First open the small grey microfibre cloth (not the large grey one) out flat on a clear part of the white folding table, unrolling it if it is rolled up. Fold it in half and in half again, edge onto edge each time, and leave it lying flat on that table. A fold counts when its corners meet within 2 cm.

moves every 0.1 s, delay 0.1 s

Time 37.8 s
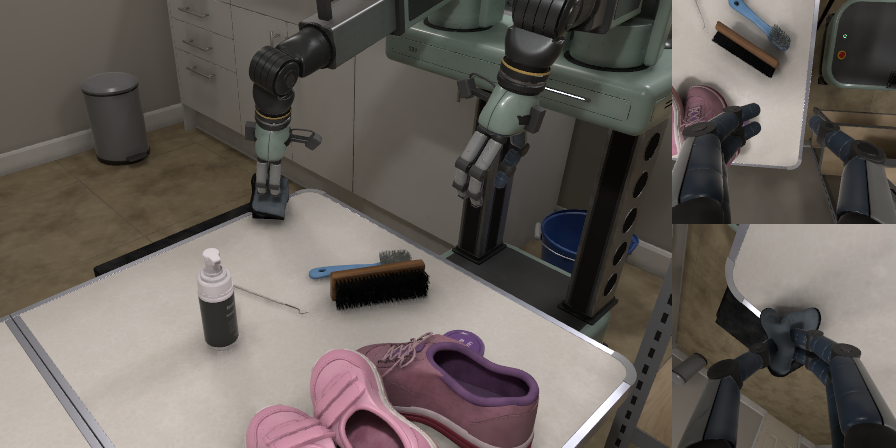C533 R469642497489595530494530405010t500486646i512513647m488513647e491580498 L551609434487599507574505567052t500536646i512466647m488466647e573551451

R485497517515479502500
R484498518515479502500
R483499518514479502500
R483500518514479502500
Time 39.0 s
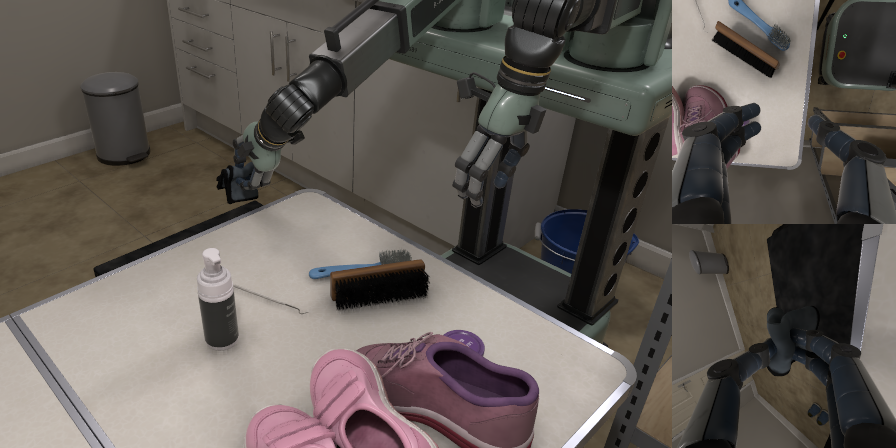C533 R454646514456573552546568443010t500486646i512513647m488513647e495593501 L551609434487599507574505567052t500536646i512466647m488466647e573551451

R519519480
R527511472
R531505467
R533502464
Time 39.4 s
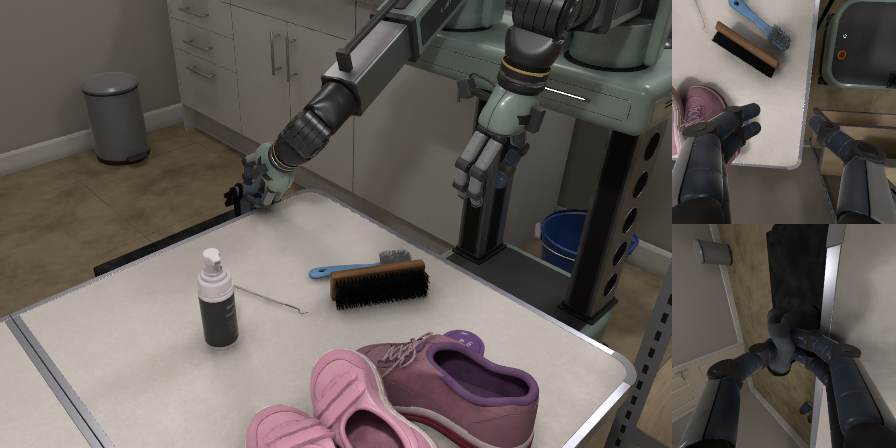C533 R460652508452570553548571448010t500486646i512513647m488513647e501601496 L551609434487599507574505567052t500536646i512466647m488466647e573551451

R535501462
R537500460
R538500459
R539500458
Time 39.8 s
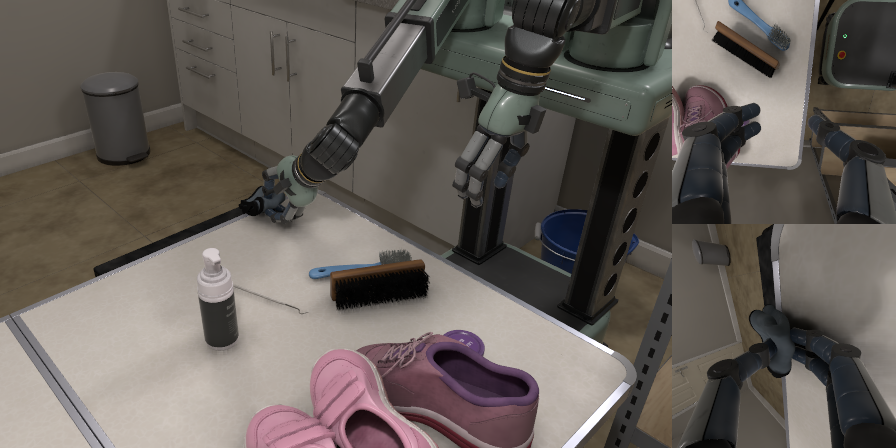C533 R471653495452570553548571448010t500486646i512513647m488513647e510602486 L551609434487599507574505567052t500536646i512466647m488466647e573551451

R537500460
R527500471
hold
hold
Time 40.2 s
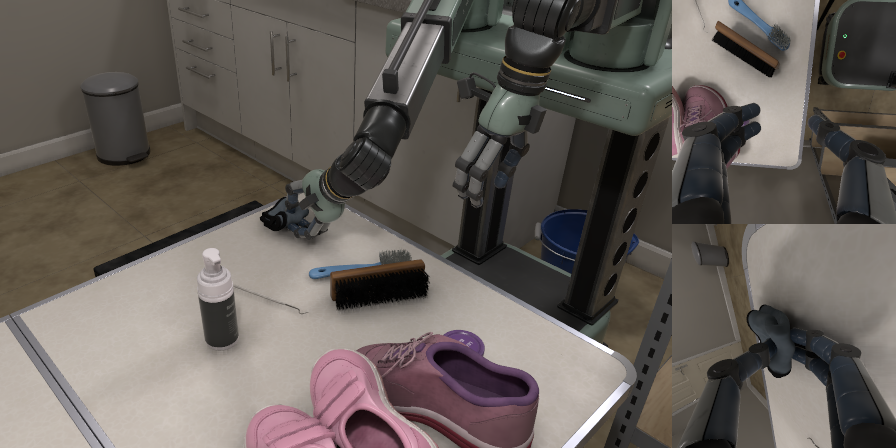C533 R481653484452570553547571448010t500486646i512513647m488513647e519602474 L551609434487599507574505567052t500536646i512466647m488466647e573551451

hold
hold
R500499500
R500499500497500497500t500500499i500500499m500499500
R501499499491500492500t500495500i500505500m500504500
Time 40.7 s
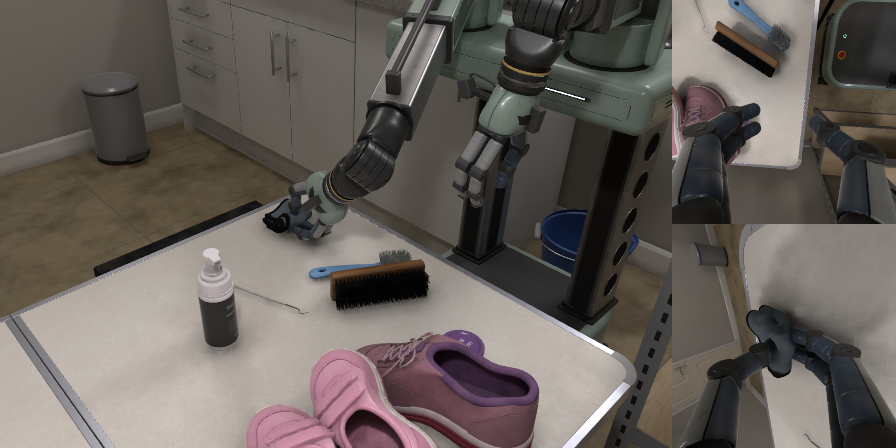C533 R482653483452571552548571448010t500486646i512513647m488513647e520602473 L551609434487599507574505567052t500536646i512466647m488466647e573551451

R501500499486500487500t500490500i500510500m500510500
R501500499483500485500t500489499i500511500m500511499
R502499499482500484500t500491499
R501499499481500483500t500495500m500505500
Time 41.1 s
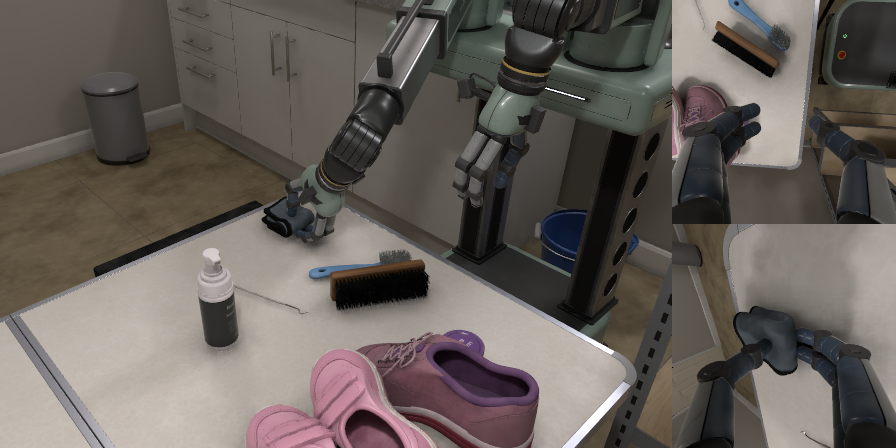C533 R483654482462583542556556439028t500477646i512522646m488522646e516597478 L551609434487599507574505567052t500536646i512466647m488466647e573551451

R501498499481500483500t500498500m500504500
R500497499481500483500
R501497500481500483500m500501500
R501497500481500483500
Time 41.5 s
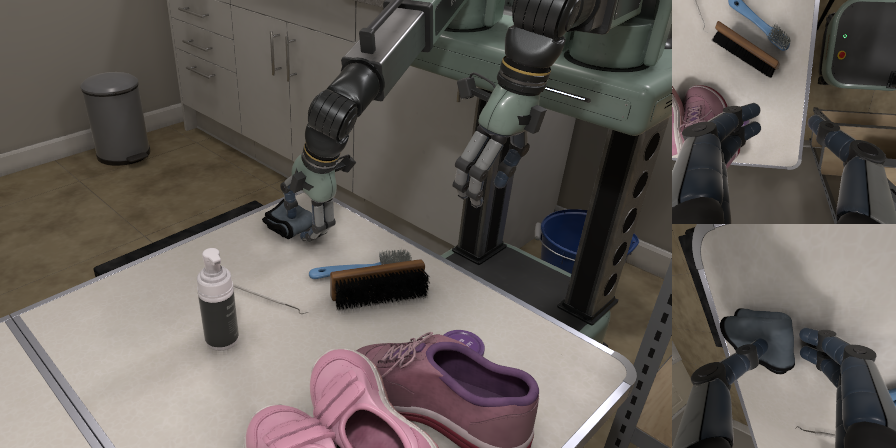C533 R484654481479595523564531430035t500473645i512525646m488526646e509590487 L551609434487599507574505567052t500536646i512466647m488466647e573551451

R500496500481500483500m500499500
R499495501482500483500
R498493501483500485500
R498491502486500488500
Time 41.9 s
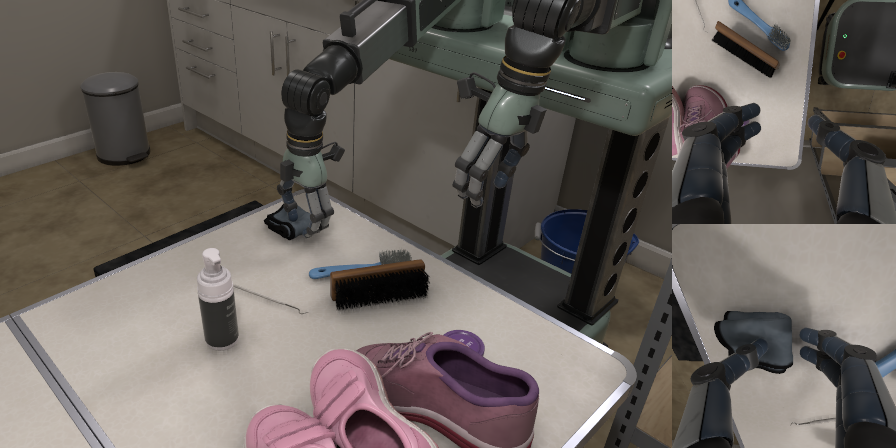C533 R484653481497600503567504426035t500473645i512525646m488525646e501586498 L551609434487599507574505567052t500536646i512466647m488466647e573551451

R499489501490500491500
R499487501
R500486500
R500485500
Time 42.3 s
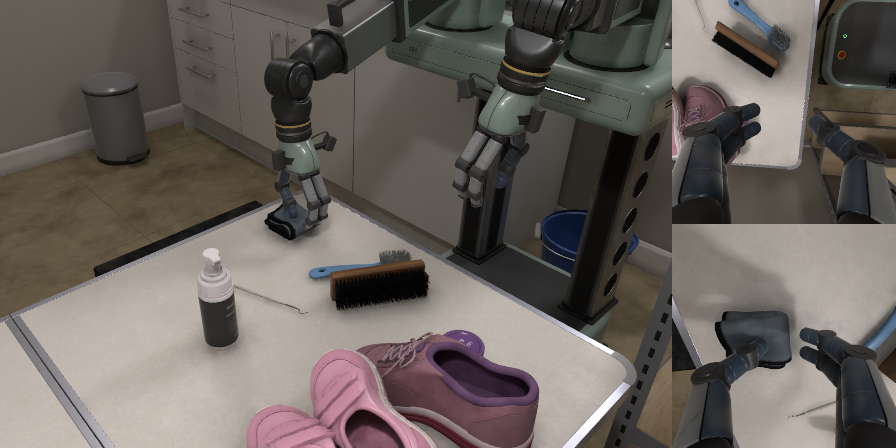C533 R484649481507600493567490427035t500473645i512525646m488525646e496584504 L551609434487599507574505567052t500536646i512466647m488466647e573551451

R499484501500501500500
R498484502501504500500
R496485504502508501500
R494485507503514502500
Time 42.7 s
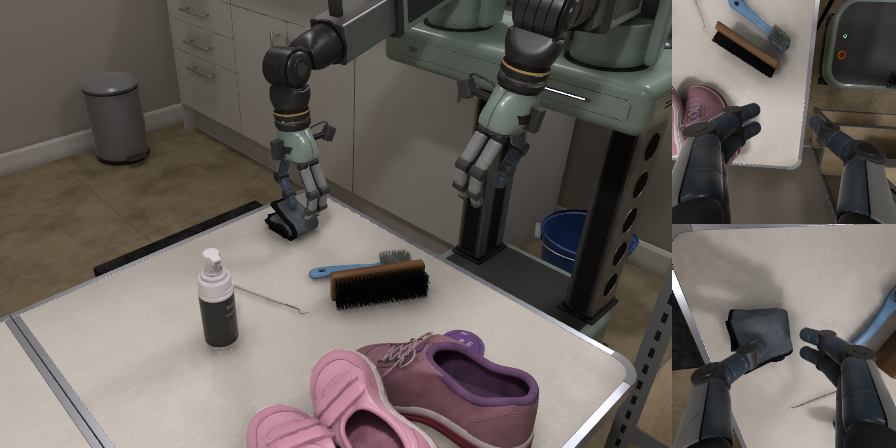C533 R484645481507599493566490425035t500473645i512525646m488525646e495580505 L551609434487599507574505567052t500536646i512466647m488466647e573551451

R492486509504519502500
R491486511504522503500
R490486511505523503500
R490486511505524503500
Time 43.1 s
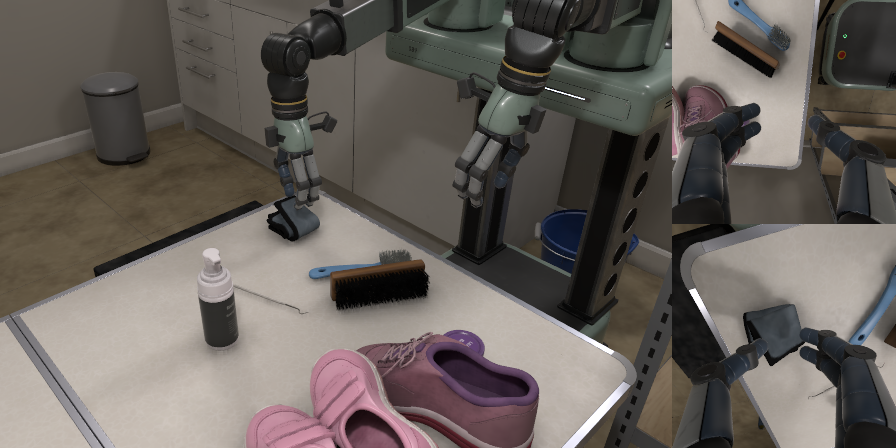C533 R481640484503600496549495413035t500473645i512525646m488525646e495576506 L551609434487599507574505567052t500536646i512466647m488466647e573551451

R491488509505520502500
R494492506503513502500
R497496503
hold
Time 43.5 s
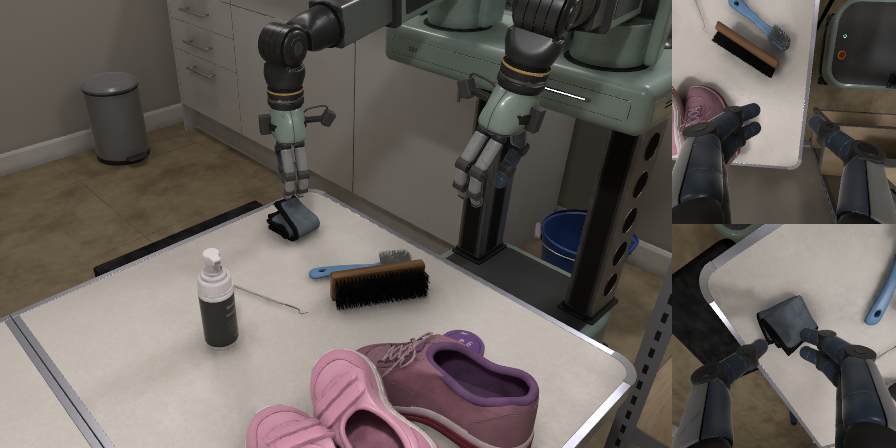C533 R478637487500600500531500405035t500473645i512525646m488525646e495573506 L551609434487599507574505567052t500536646i512466647m488466647e573551451

R500499500500501500500
hold
hold
R502503499500508500500
R505507497500515500500
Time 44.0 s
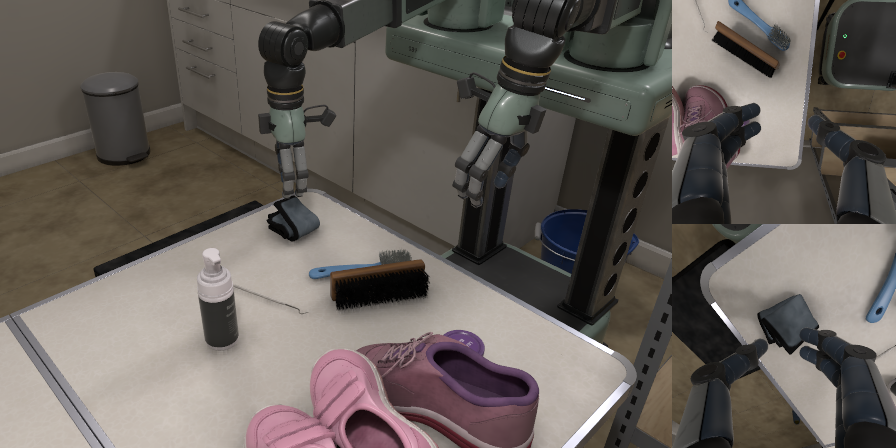C533 R478637487500600500530500405035t500473645i512525646m488525646e495573506 L551609434487599507574505567052t500536646i512466647m488466647e573551451

R507511496500521500500
R507513496500522500500
R505516498500519500500
R503519499500514500500
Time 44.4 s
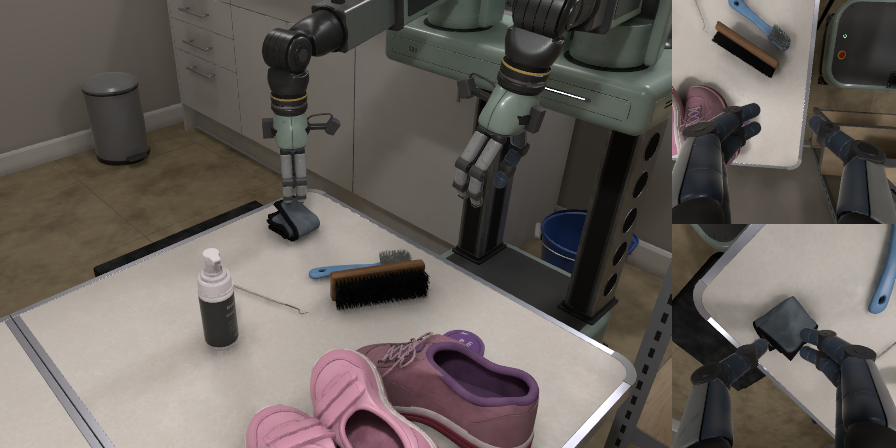C533 R480640486500600500512500401035t500473645i512525646m488525646e496575505 L551609434487599507574505567052t500536646i512466647m488466647e573551451

R501521501
R500523502
R499523503
R498521503
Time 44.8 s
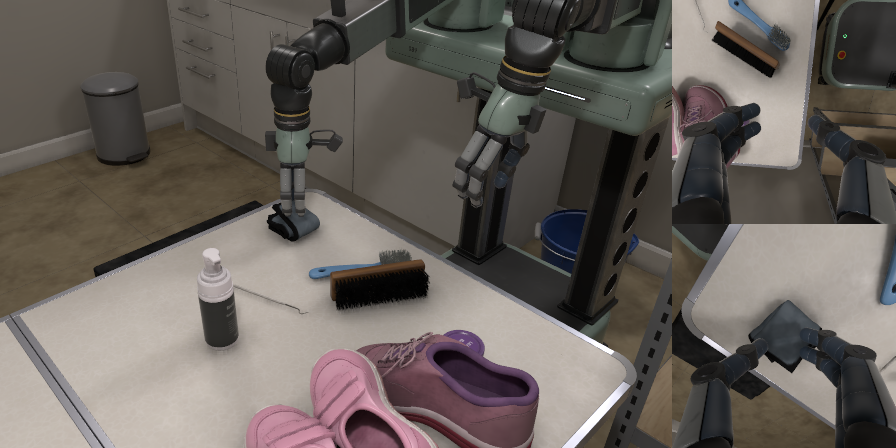C533 R481646486500600500499500400035t500473645i512525646m488525646e497581505 L551609434487599507574505567052t500536646i512466647m488466647e573551451

R498520503
R498517502
R499513502
R500509501
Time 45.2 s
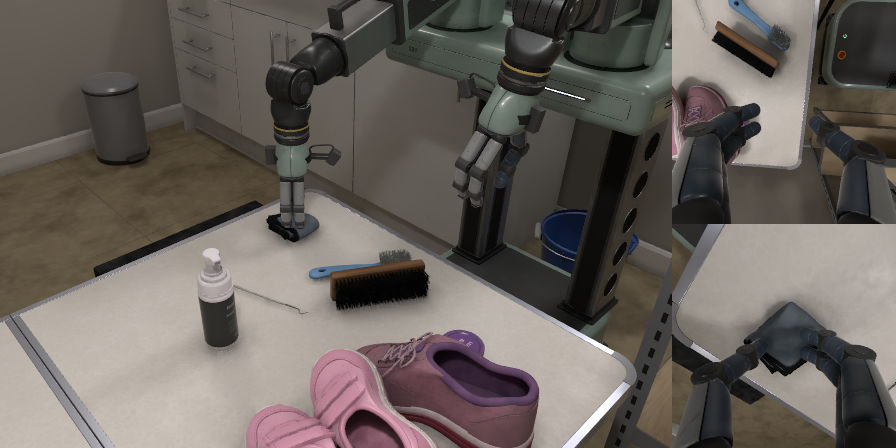C533 R480653487500600500499500400035t500474645i512525646m488525646e496586505 L551609434487599507574505567052t500536646i512466647m488466647e573551451

hold
Ri500503502
Rt500499501i500504502m500500501
hold
Ri500505501
Ri500505502
Rt500498501i500506502
Rm500499501
Ri500506502
Ri500507502
hold
Ri500508502
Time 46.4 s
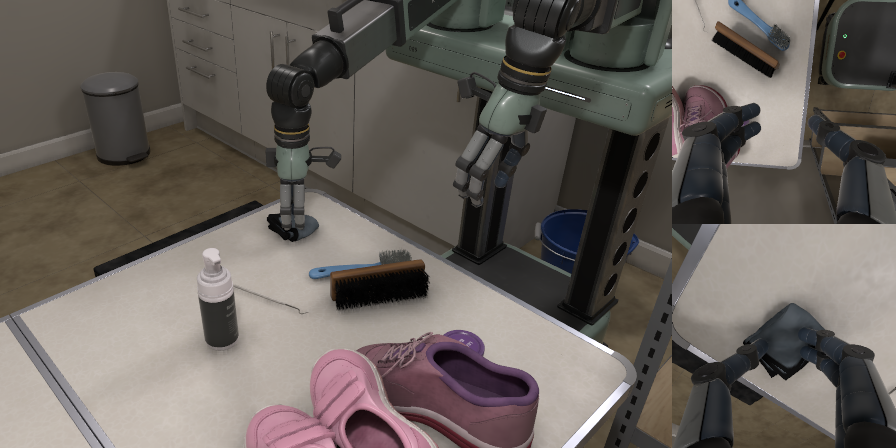C533 R480654487499600500499500400034t500474645i512524646m488526647e496587506 L551609434487599507574505567052t500536646i512466647m488466647e573551451

hold
Rt500497501
Ri500509501
hold
Ri500509502
R499504501
R499501501
R499496500i500508502
R500491500m500498500
R500485500t500497501
R500479500
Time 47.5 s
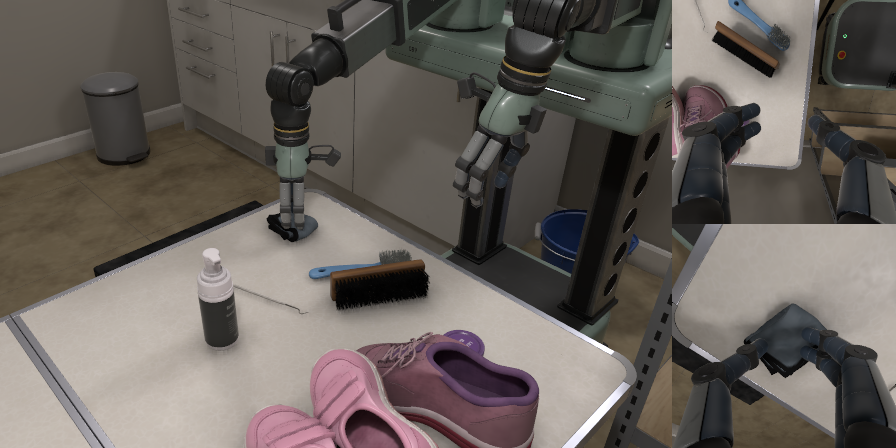C533 R480653487500600500499500400037t500473646i512528647m488526647e496586506 L551609434487599507574505567052t500536646i512466647m488466647e573551451

R500472500i500501500
R500464500t500501499i500495499m500501499
R500460501t500502499i500494498
R500468500i500494499m500501500
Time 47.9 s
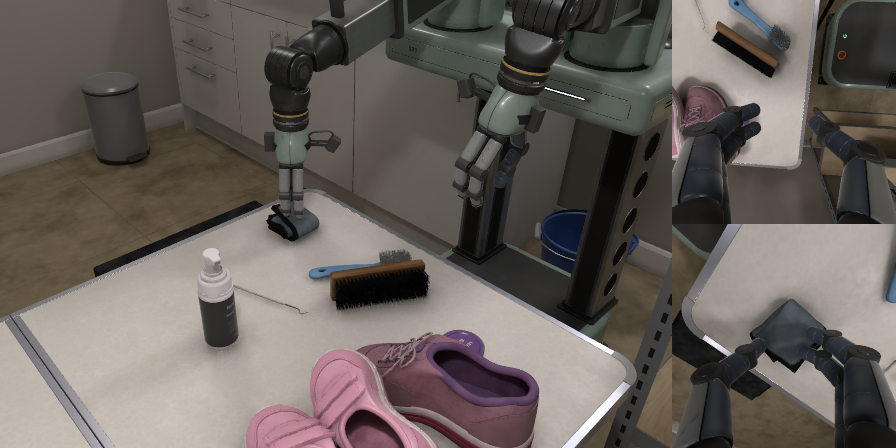C533 R480645487500600500499500400040t500471646i512531648m488524647e496580506 L551609434487599507574505567052t500536646i512466647m488466647e573551451

R500481500
hold
hold
hold
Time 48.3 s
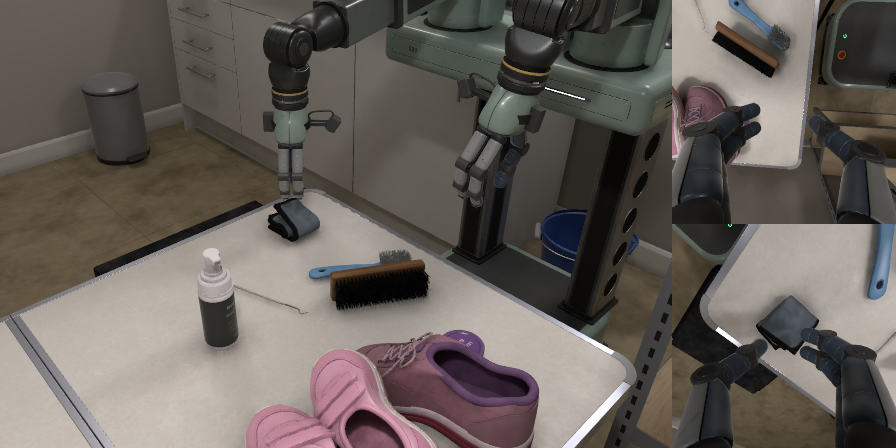C533 R480637487500600500499500400036t500473645i512526647m488526647e496573506 L551609434487599507574505567052t500536646i512466647m488466647e573551451

hold
R500500499505495502500t500512500i500488500m500488500
R500500498509489504500
R500501496513484506500t500506500i500495500m500495500
R501501495515482506500t500507498i500494498m500494498
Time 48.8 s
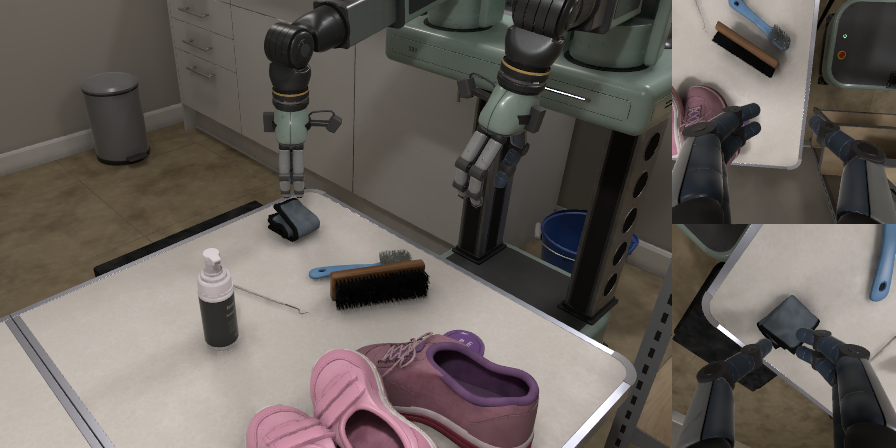C533 R480637487498600504504504400021t500481646i512518647m488518647e497573504 L551609434487599507574505567052t500536646i512466647m488466647e573551451

R501501495516481507500t500503500i500497500m500497500
R501501496516481507500t500506498i500494498m500494498
R501501496516481507500t500509496i500492497m500492497
R501501496516482507500t500499500i500500501m500500501
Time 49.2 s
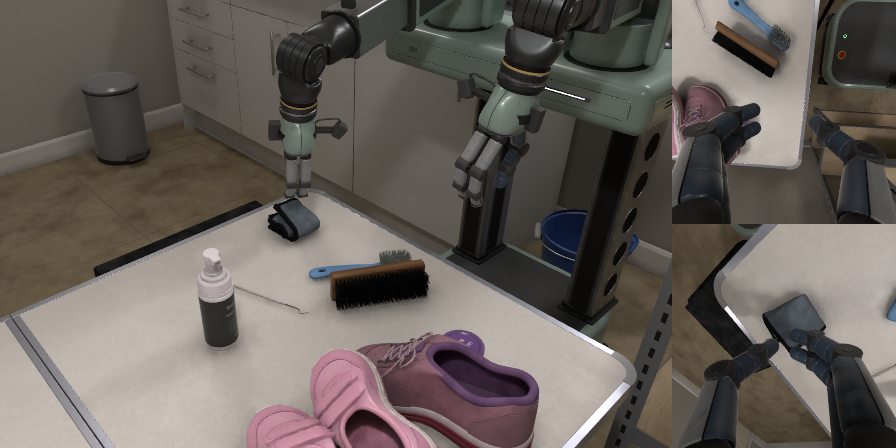C533 R480638486489597519523521405010t500486645i512513646m488513646e501575495 L551609434487599507574505567052t500536646i512466647m488466647e573551451

R501502496516482507500t500497502i500502502m500502502
R501502496516481507500i500504502m500504502
R501502496516481507500
R502501496516481507500
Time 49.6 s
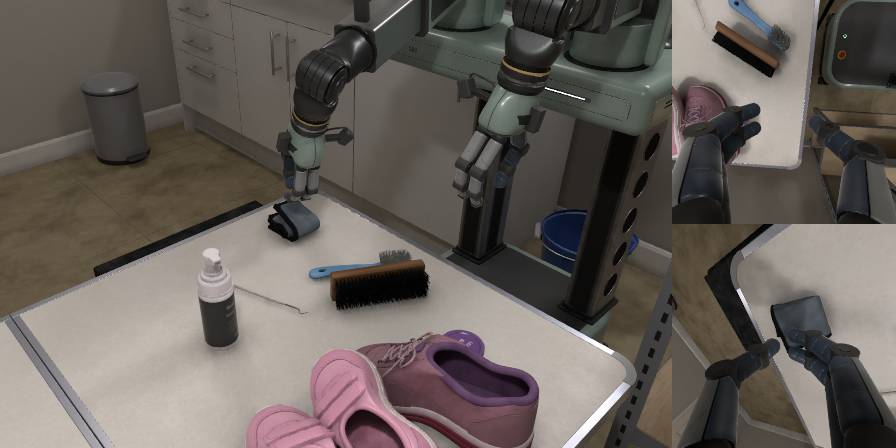C533 R480638485476592532539539417009t500486645i512512647m488512647e507578487 L551609434487599507574505567052t500536646i512466647m488466647e573551451

R502502497516482507500
R502502497515482506500
R501506497513484505500
R501510498511487504500
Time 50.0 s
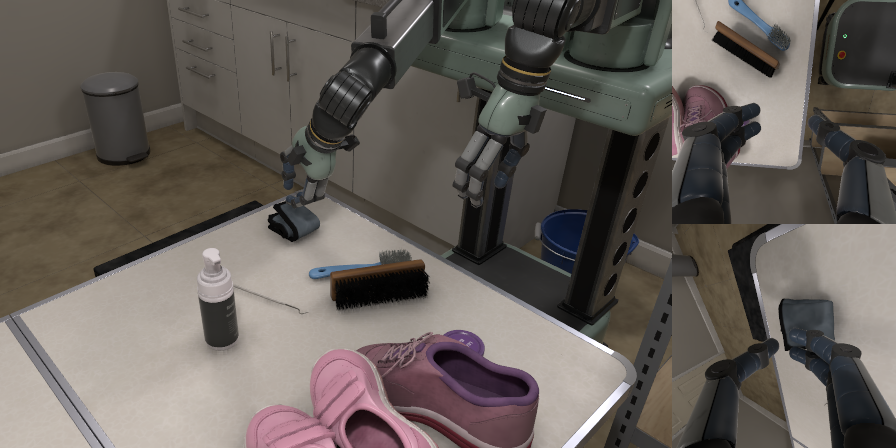C533 R480639484462583541551556434011t500486645i512513647m488513647e514583481 L551609434487599507574505567052t500536646i512466647m488466647e573551451

R500516499507491503500
R500519500504495502500
R499521501
R499521501
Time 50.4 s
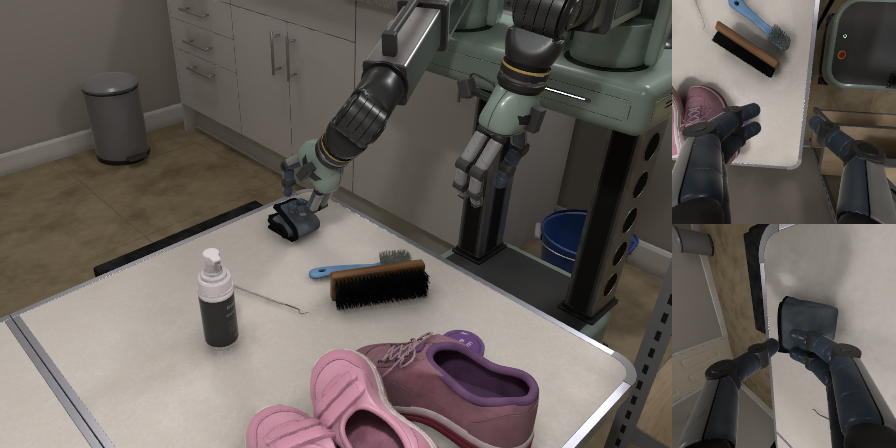C533 R480643483454577544556564447011t500486645i512513647m488513647e518590479 L551609434487599507574505567052t500536646i512466647m488466647e573551451

R499520501
R499519501
R499516501
R499513501
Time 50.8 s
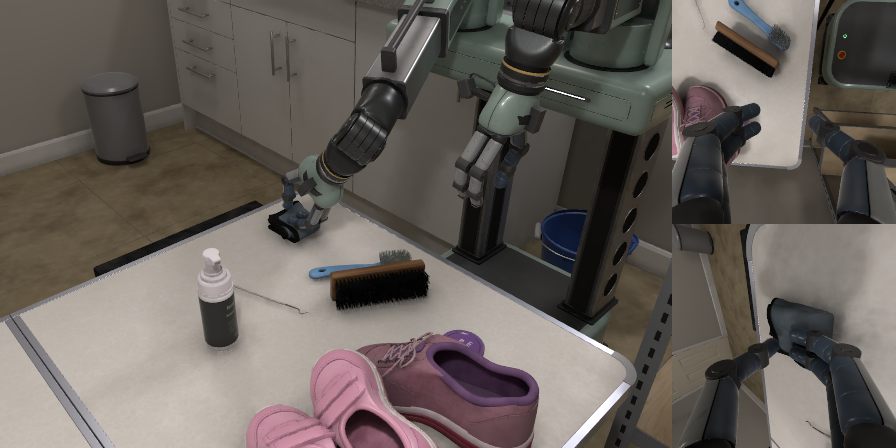C533 R480649484454577544556564447011t500486645i512513647m488513647e518596479 L551609434487599507574505567052t500536646i512466647m488466647e573551451

R499508501
hold
Ri500503501
Rm500505502
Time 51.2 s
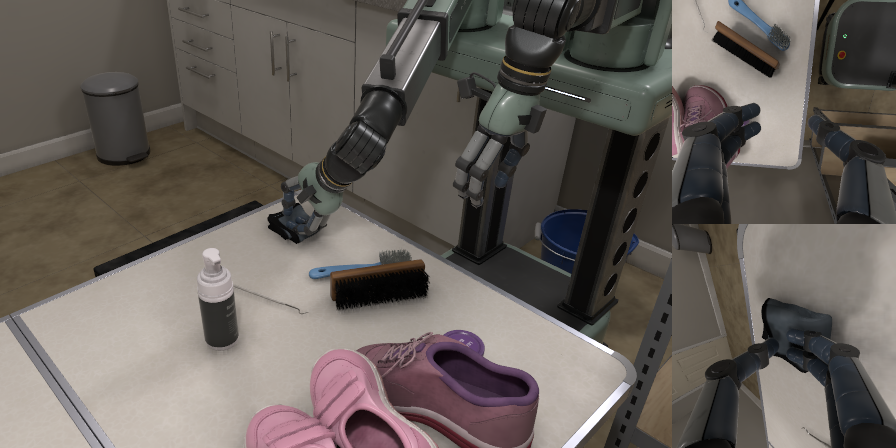C533 R480652484454577544556564447007t500486645i512510646m488510645e518598479 L551609434487599507574505567052t500536646i512466647m488466647e573551451

R500502501i500505502
Rm500506502
Ri500506502m500507502
hold
Ri500507502m500508502
Rm500508503
Ri500508503m500509503
Rm500509503
Ri500508503m500509503
Ri500508502m500510503
Ri500509502
Rm500510503
hold
Ri500509503m500510503
Rm500511503
R500503500
Ri500509503
hold
Rm500511503
Ri500510503
hold
hold
Rm500512503
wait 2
R500497500
R500491500i500510502
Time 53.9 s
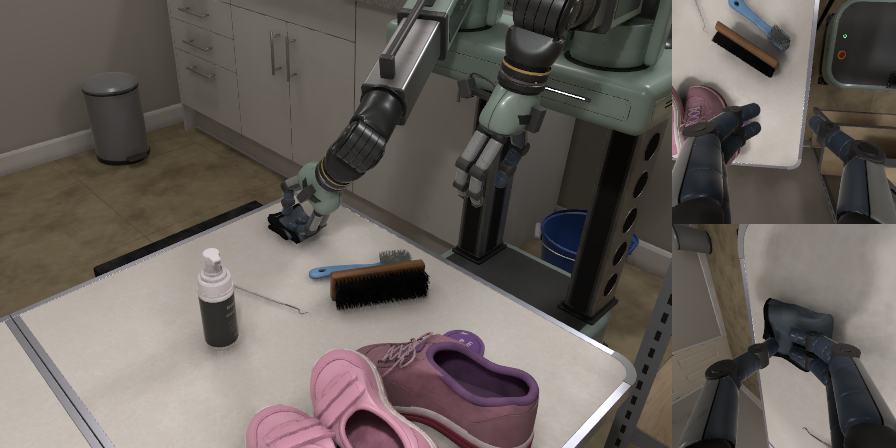C533 R480652484454577544556564447010t500486645i512513647m488513647e517598479 L551609434487599507574505567052t500536646i512466647m488466647e573551451

R500485500
R500481500
R500477500i500504501m500504501
R500472500i500498500m500499500
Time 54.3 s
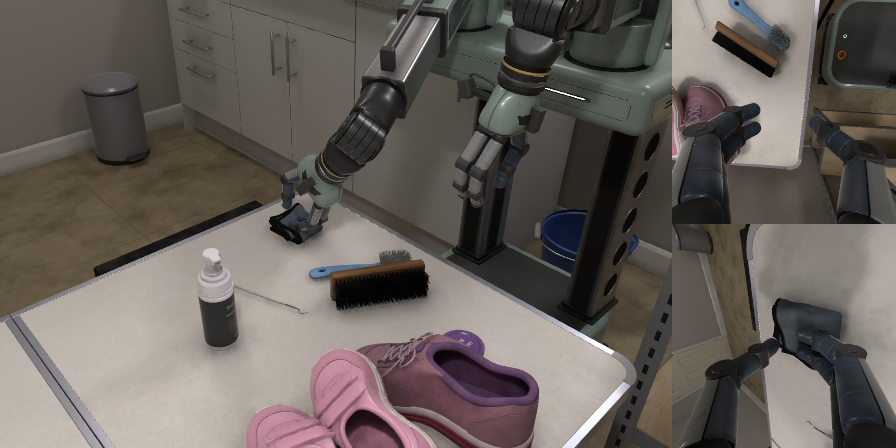C533 R480648484454577544556564447019t500486645i512521649m488523649e518595479 L551609434487599507574505567052t500536646i512466647m488466647e573551451

R500466500i500493498m500492498
R500464501i500492498m500491498
R500472501m500493498
R500484501m500496499
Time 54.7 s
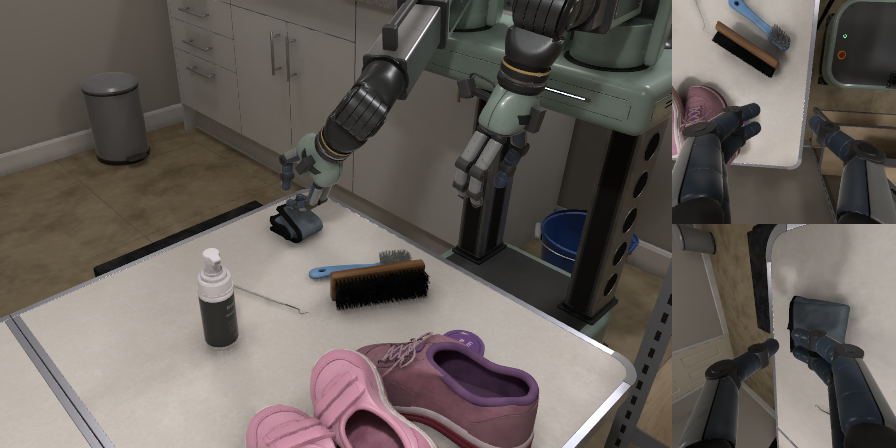C533 R480638484454577544556564447013t500486645i512516647m488516648e518587479 L551609434487599507574505567052t500536646i512466647m488466647e573551451

Rm500498499
hold
hold
hold
R498500502495501496500t500494500i500505500m500506500
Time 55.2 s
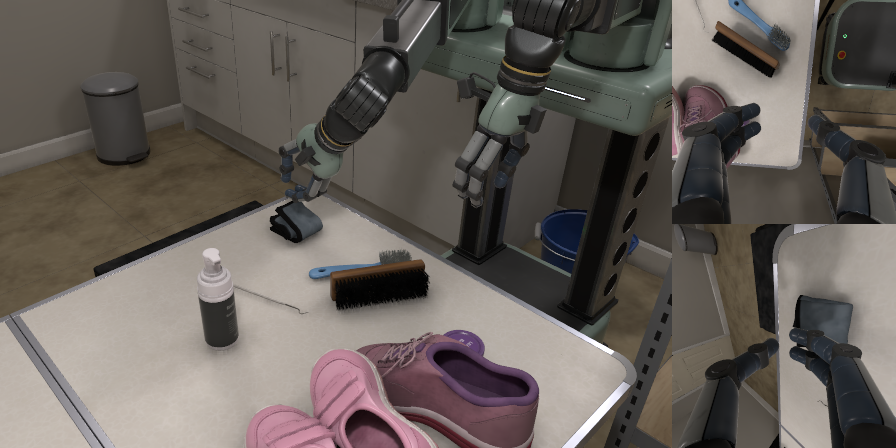C533 R480635484454577544556564447011t500486645i512514647m488513647e518583480 L551609434487599507574505567052t500536646i512466647m488466647e573551451

R497500503489503491500t500482500i500517500m500518500
R495501504484504487500t500480500i500519500m500519500
R495501504482505485500m500515500
R495501505482505485500
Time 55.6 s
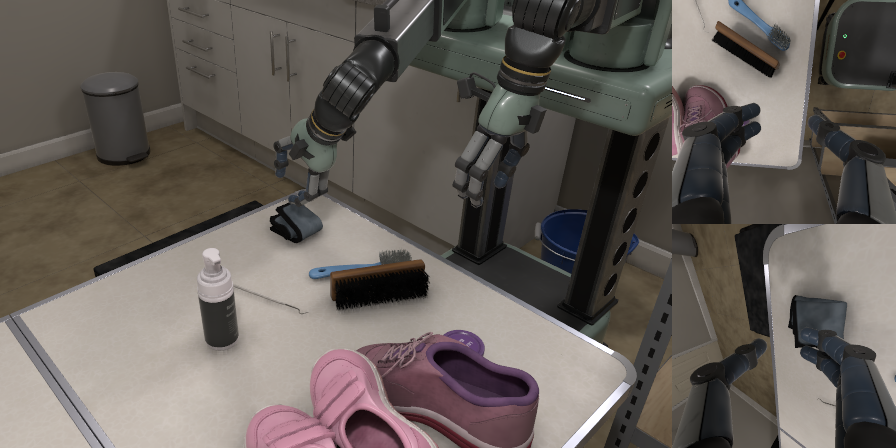C533 R479636484462585536559552439043t500469646i512529647m488529647e514580483 L551609434487599507574505567052t500536646i512466647m488466647e573551451

R495501505482505485500t500498500
R495501505481504485500
R495501505481504485500
R495502505481504485500
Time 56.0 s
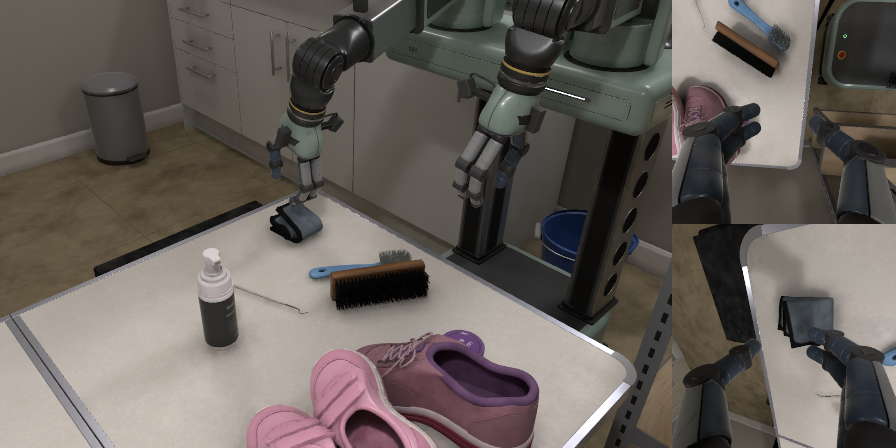C533 R478637485479596519563529428051t500465646i512533647m488533647e505575493 L551609434487599507574505567052t500536646i512466647m488466647e573551451

R495502505482505484500
R494502505482505484500
R494502505481505485500
R494502505481505485500
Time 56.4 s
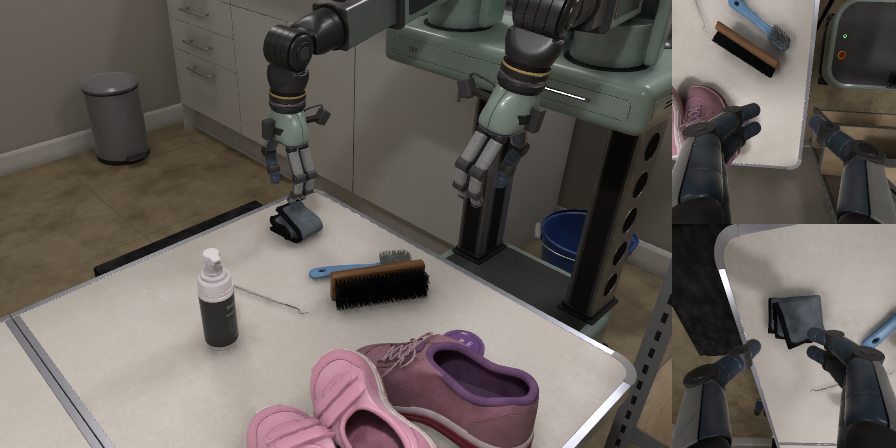C533 R477638487496600500561503421051t500465646i512533647m488533647e496574504 L551609434487599507574505567052t500536646i512466647m488466647e573551451

R495502505481504485500
R495503505482504485500
R495504505482504485500
R496507505484504487500
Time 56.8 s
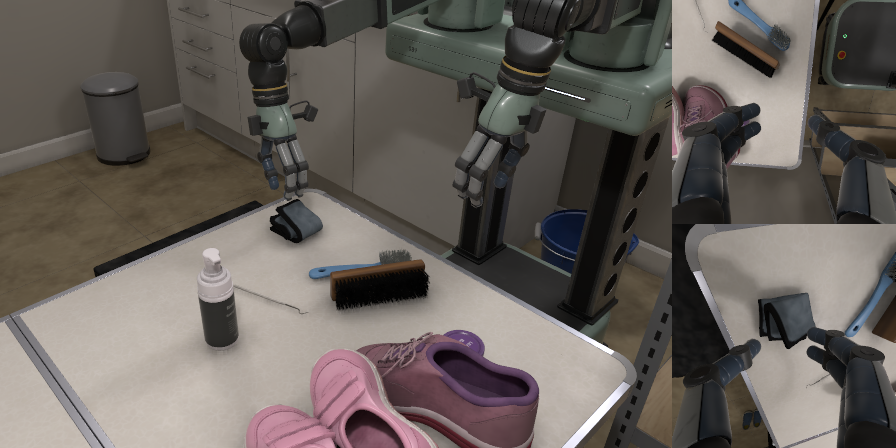C533 R476639488512597480556477420051t500465646i512533647m488533647e488575515 L551609434487599507574505567052t500536646i512466647m488466647e573551451

R496510504487504490500
R497516503492502493500
R498521502495501496500
R499522501
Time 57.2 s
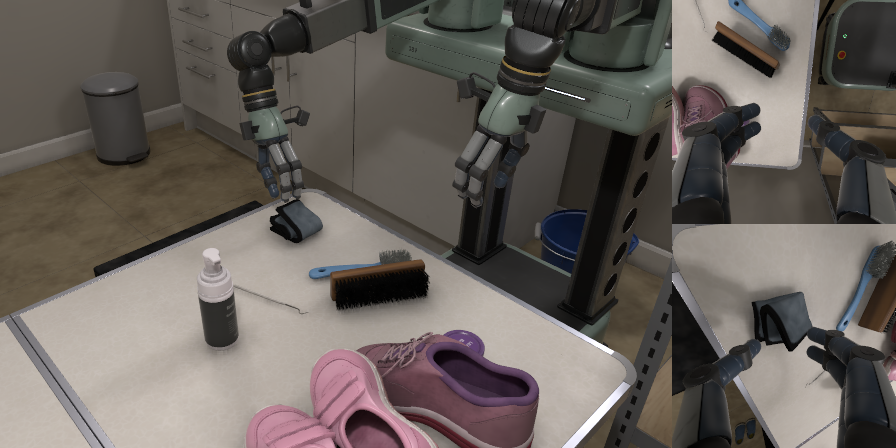C533 R475642488521592466550460423051t500465646i512533647m488533647e481581524 L551609434487599507574505567052t500536646i512466647m488466647e573551451

R499522502
R499519501
R499517501
R499512501
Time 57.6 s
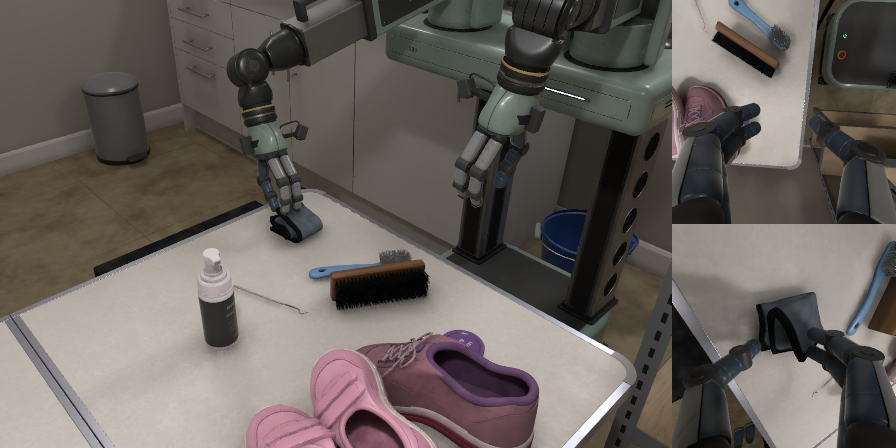C533 R474649489522591465549458423051t500465646i512533647m488533647e480587525 L551609434487599507574505567052t500536646i512466647m488466647e573551451

hold
hold
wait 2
R500499500499500499500t500505500i500495500m500495500
R499500500497500498500
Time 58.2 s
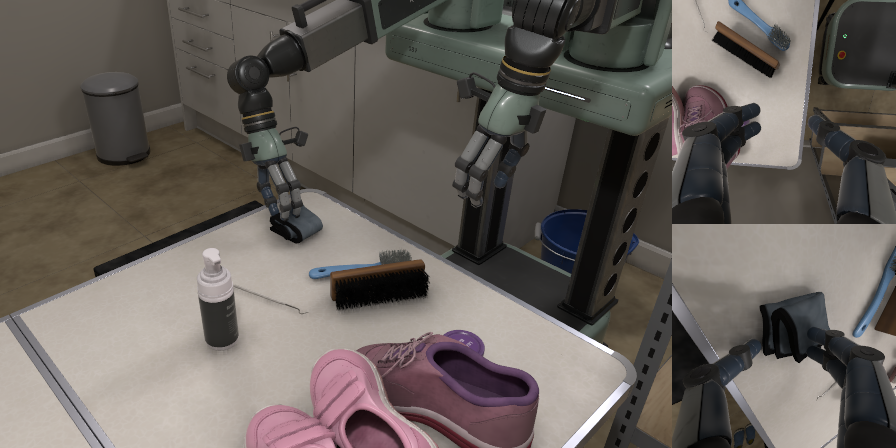C533 R474652489522591465549459423051t500465646i512533647m488533647e480590525 L551609434487599507574505567052t500536646i512466647m488466647e573551451

R499500501495500497500t500505500i500495500m500495500
R499500502494500497500t500505500i500494500m500495500
R499500502494500496500t500505500i500495500m500495500
R499500502495500496500t500509498i500493499m500493499
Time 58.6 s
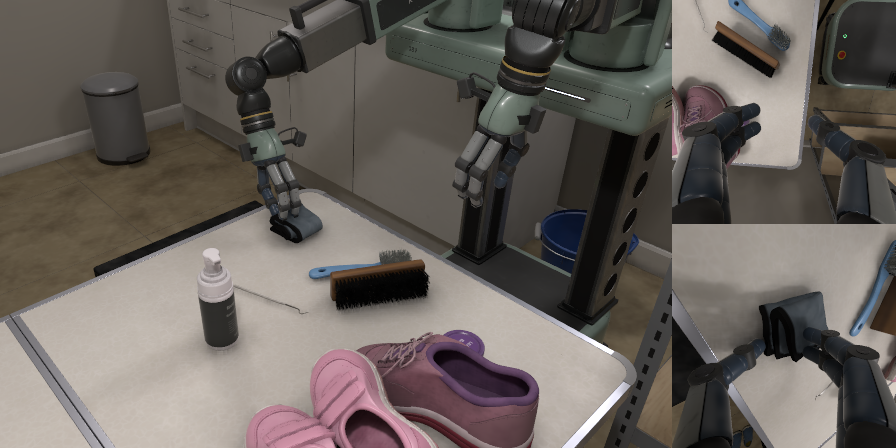C533 R474652489525589461548454425041t500471646i512528647m488528647e479591527 L551609434487599507574505567052t500536646i512466647m488466647e573551451

R499500501496500497500t500517494i500487496m500487496
Rt500518494i500486496m500486496
Rt500509497i500492498m500492498
Rt500500502i500498501m500498501
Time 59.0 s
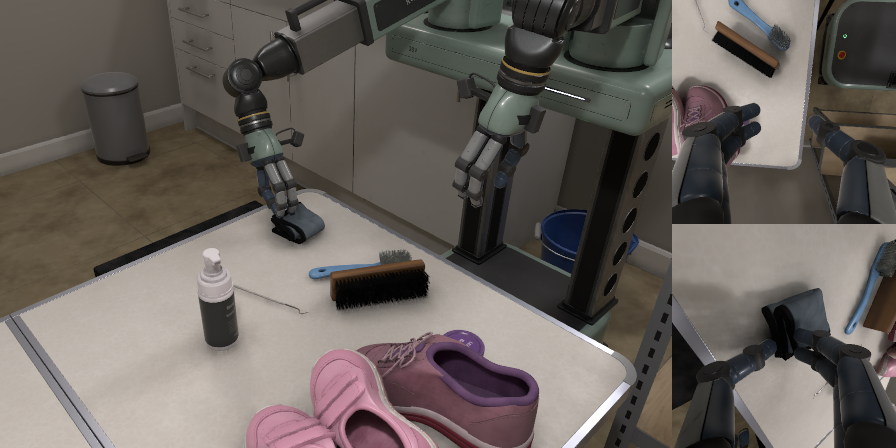C533 R474652489528586457546449428013t500486641i512516644m488516644e477592529 L551609434487599507574505567052t500536646i512466647m488466647e573551451

Rt500496503
Rt500496503i500502502m500502502
Ri500501501
Rt500498501
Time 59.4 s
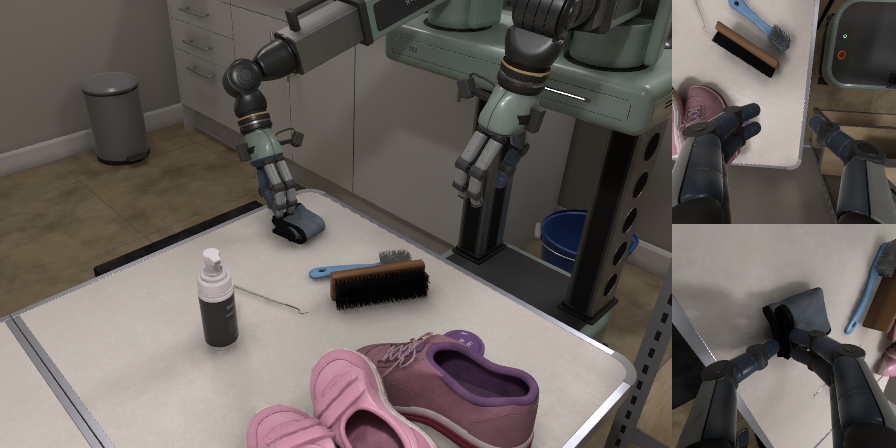C533 R474652489528586457546449428014t500485644i512515646m488516646e477593529 L551609434487599507574505567052t500536646i512466647m488466647e573551451

Rt500498501
Rt500497501i500502501m500502501
R499499501t500491501i500508501m500508501
R498499503t500485501i500515501m500515501
R497499504t500484500i500516500m500515500
R497498504t500489500m500511500
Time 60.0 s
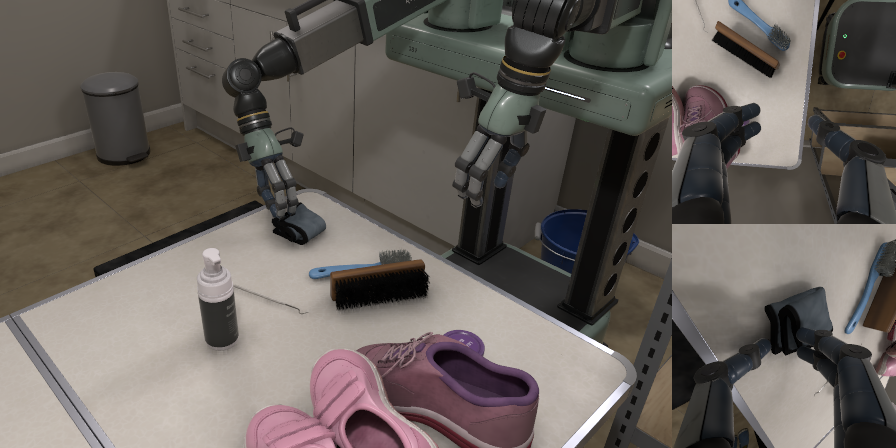C533 R473652490528586457546449428034t500474645i512525647m488525647e477592529 L551609434487599507574505567052t500536646i512466647m488466647e573551451

R497497503
R497495503
R498492503
R498489504
